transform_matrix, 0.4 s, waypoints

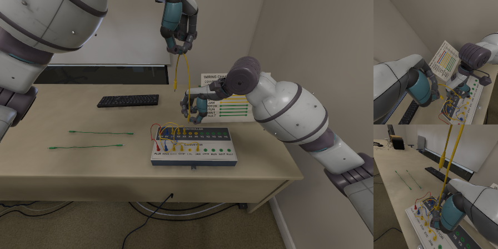R 628 -8 255, -21 31 -93, 83 56 -1, 4, tips 24 40 134, 27 74 136, 9 55 93. L 644 15 495, -1 0 -100, -82 58 0, 0, tips 24 -49 134, 28 -65 136, 9 -56 79. Base. Head 0 45. Camera 225 0 628, 71 0 -71, 0 -100 0
right matrix: -0.518 0.829 -0.212 0.628 0.771 0.559 0.305 -0.008 0.371 -0.005 -0.928 0.255; gripper: 0.004; thumb: 0.024 0.040 0.134; index: 0.027 0.074 0.136; middle: 0.009 0.055 0.093
left matrix: -0.579 -0.815 -0.007 0.644 -0.815 0.579 -0.004 0.015 0.007 0.004 -1.000 0.495; gripper: 0.000; thumb: 0.024 -0.049 0.134; index: 0.028 -0.065 0.136; middle: 0.009 -0.056 0.079
base: 0.000 0.000 0.000
head: -0.001 0.787

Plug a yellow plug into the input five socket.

right matrix: -0.517 0.829 -0.212 0.628 0.771 0.559 0.306 -0.009 0.372 -0.005 -0.928 0.255; gripper: 0.000; thumb: 0.024 0.041 0.133; index: 0.027 0.070 0.135; middle: 0.009 0.054 0.092
left matrix: -0.579 -0.815 -0.007 0.643 -0.815 0.579 -0.004 0.015 0.007 0.004 -1.000 0.495; thumb: 0.025 -0.054 0.131; index: 0.029 -0.060 0.133
